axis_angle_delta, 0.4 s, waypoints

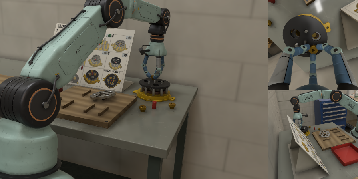R 513 -361 89, 0 0 -100, 97 23 0, 22, tips 0 -19 146, 17 9 146, -17 9 146. Base. Camera -703 -244 409, 95 -3 -31, -1 -100 6

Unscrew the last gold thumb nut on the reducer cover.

position: 0.1 0.0 0.1; rotation: -0.01 0.00 1.00 54.7; gripper: 0.8; thumb: 0.0 1.2 -0.6; index: -1.5 -0.8 -0.8; middle: 1.5 -0.6 -0.8
base: 0.0 0.0 0.0
